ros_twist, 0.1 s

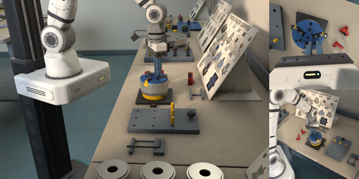R 457 132 102, 1 0 -100, -72 69 0, 14. Base. Camera 981 -771 468, -53 75 -39, 83 56 -5

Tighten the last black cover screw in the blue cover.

twist: {linear: {x: 0.000, y: 0.000, z: 0.000}, angular: {x: 0.00, y: 0.00, z: 1.90}}
gripper: {position: 0.014}
cmd_vel: {linear: {x: 0.000, y: 0.000}, angular: {z: 0.00}}
